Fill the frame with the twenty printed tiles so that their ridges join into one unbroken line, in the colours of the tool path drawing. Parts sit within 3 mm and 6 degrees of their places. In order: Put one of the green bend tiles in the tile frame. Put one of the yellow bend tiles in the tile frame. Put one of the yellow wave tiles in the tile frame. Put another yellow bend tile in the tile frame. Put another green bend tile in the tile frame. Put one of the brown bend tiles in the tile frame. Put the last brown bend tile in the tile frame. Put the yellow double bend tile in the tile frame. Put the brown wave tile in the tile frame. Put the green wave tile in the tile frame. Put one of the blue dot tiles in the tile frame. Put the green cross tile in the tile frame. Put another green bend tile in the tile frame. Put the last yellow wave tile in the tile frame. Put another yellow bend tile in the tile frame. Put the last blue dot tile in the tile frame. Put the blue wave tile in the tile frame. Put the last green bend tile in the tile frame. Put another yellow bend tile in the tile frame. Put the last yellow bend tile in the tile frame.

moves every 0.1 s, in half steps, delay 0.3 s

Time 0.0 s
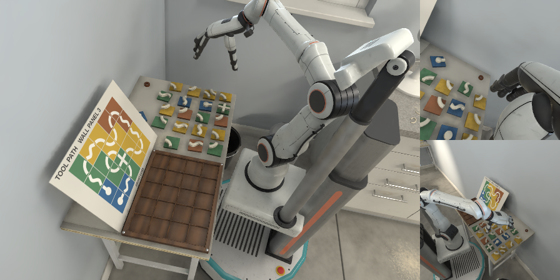C550 R528670490500600500407500537136t521485675i530648677m506649678r482650673l460647646e597619387

hold
Ri499500500m500498500
Ri497500500m500473498r500485502l500497502
Ri494500500m501437479r501441491l502469509
Ri493500499m502422446r502416458l509424494
Rm503444439r503429424l511413454
Rm502477456r501467433l506445432
Rm501495483r501494465l502484452
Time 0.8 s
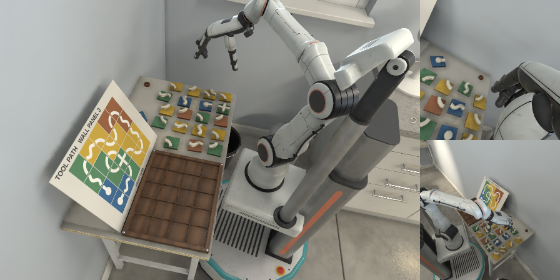C550 R528670490500600500407500537119t521485675i525648677m506601667r483609671l461627654e597619387

Rm500498491r501500492l499502479
Rm500500493r501500498l501502495
Rm500500495l501501496 B496499500
Rl501500497 B484497500
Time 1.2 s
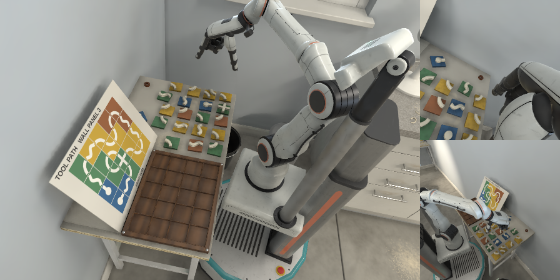C550 R528670490500600500407500537097t521484675i522643678m509562612r485557596l469554591e597619387

B469494500
B456492500
B448490500
B445490500
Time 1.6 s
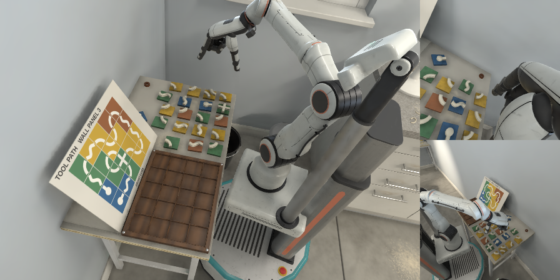C550 R531670489500600500407500537097t521484675i522643678m509562606r486557594l470555585e599619387

B447490500
B454491500
B464493501
B477496501
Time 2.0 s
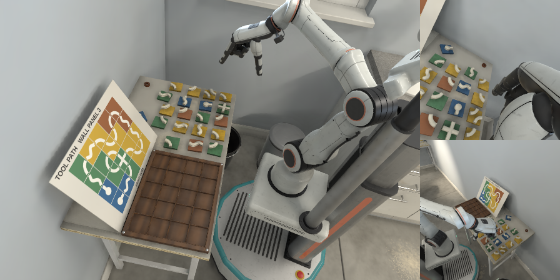C550 R555670485500600500407500537097t521484675i522643678m509562606r486557594l470555585e621619383

hold
hold
hold
hold
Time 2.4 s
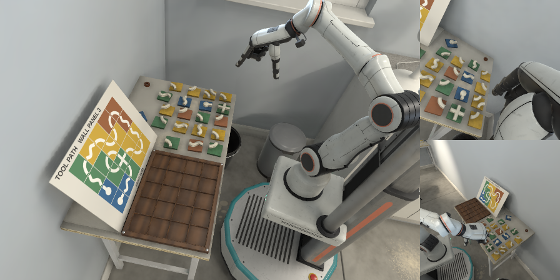C550 R569670482499600500407499537097t521484675i522643678m509562606r486557594l470555585e637619379

hold
hold
R500516500t500501500i499501500
R497534500t500506501i499495500
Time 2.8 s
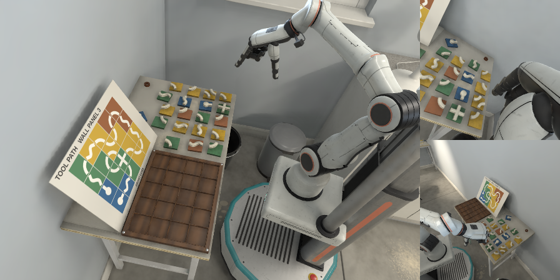C550 R568670482500600500407500537097t521484675i522643678m509562606r486557594l470555585e637619379

R490556500500502500500t500512501i500490500
R483570498501506502500t500515501i500488500
R476572496501508502500t500513501i500489500
R474562495501510502500t500513500i500488500
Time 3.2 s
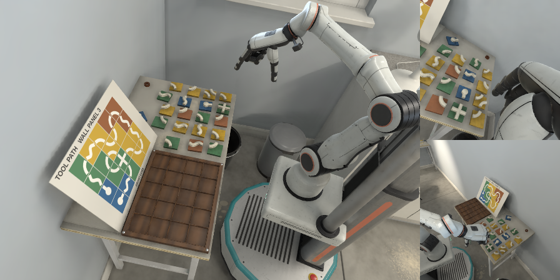C550 R567675482500600500407500537091t522488676i521640678m509562606r486557594l470555585e637619379

R469540496501514502500t500512500i500488500
R468518497502516503500t500511500i500489500
R468504497502518503500t500511500i500488495
R468500494502520503500t500510498i500488488
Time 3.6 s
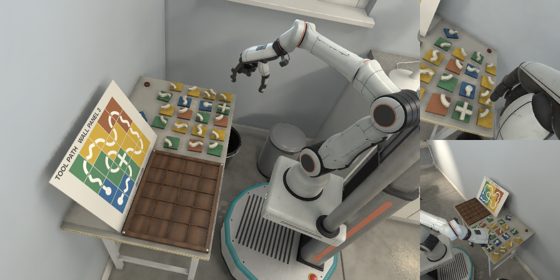C550 R562690482500600499410500543066t522506677i521624678m509562606r486557594l470555585e639619380

R468498494503522500500t500509494i502488481
R469500493503522500500t500509488i502490484
R468500494502524503500t501508484i502490491
R469500493502526503500t500503491i501490497
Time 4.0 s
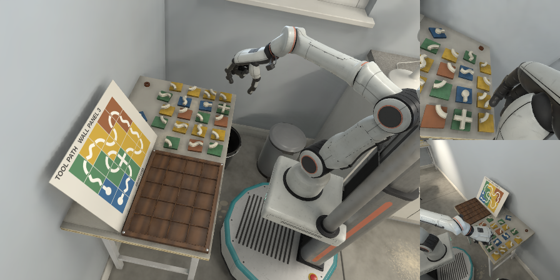C550 R555691481499600500417499556043t522520676i522607669m509562606r486557594l470555585e642619381

R469498493501530502500t501505489i501490499
R469498493501532502500t502510494i501494500
R468498492503532500500t502511495i501495500
R468500492503534500500t501509499i500496500
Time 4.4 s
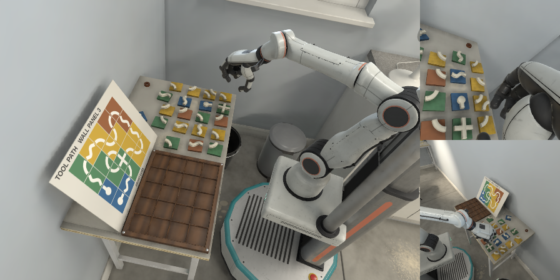C550 R548691480498600502430498571028t522529661i524594657m509562605r486557594l470555585e645619383

R468498492501538502500t500506499
R468500492501538502500t500507500
R468500492502540499500t500502498i501494497m500500499r500501498l500501499
R468500492502544499500t500499500i500499500m500501500r500501500l500501500
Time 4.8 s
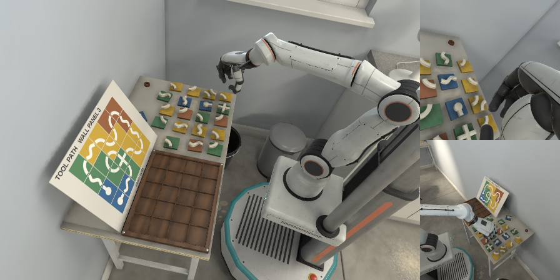C550 R541691478498600503450496587013t524540655i525588657m509562605r486557594l470555585e646618388

R469500489500546500500t500502500
R470500488500546500500t501507498i501495498m500500499r500500499l501500499
R470500488500548500500t500502500i500501500m500500501r500499500l501499500
R470502488499550498500t500501500i500501500
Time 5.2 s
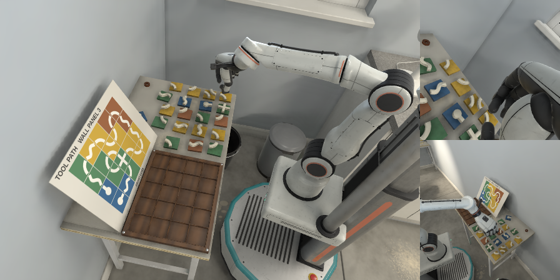C550 R534691476499600505481495598009t524543654i525586656m509562605r486557594l469556584e640617396

R472502486499552498500r500500501l500500501
R471504485500556497500t500500501
R471510482500558497500
R473524481498558497500
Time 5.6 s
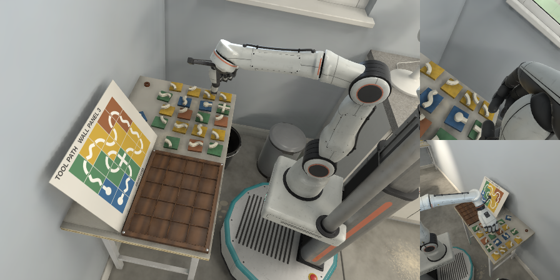C550 R528690474500600506518494598006t525547654i525586656m509562605r486556594l470555584e626616402

R477544480496560498500
R477562477497558500500
R481572479499550498500
R489570483498540497500
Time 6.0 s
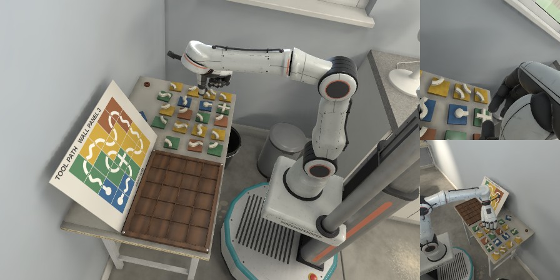C550 R522694470503600506558493581006t525547655i525586656m509562606r486557594l470556585e606619408

R497556490496526498500
R501538494496512501500
R503518498
R502506499498500501500
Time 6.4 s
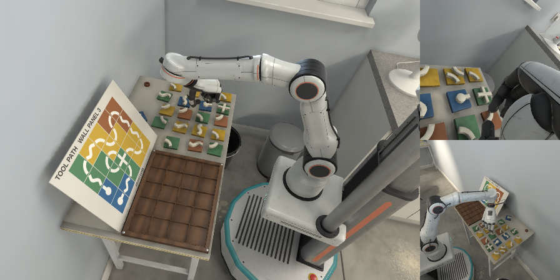C550 R518708466506600505583492556006t525547655i525586656m509562606r486557594l470556585e589626412

hold
hold
R503498500
hold
R503496500
